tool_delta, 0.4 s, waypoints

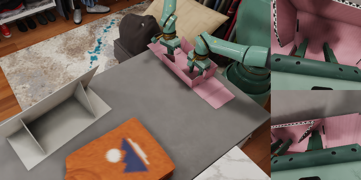R 186 898 940, 15 97 -21, -56 26 79, 0. L 300 910 834, -1 100 0, -56 0 83, 45. Base. Camera 925, 0 78 62, 100 0 0

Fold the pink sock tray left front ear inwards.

R504538486500500500500 L500500505500500500501 B500500500
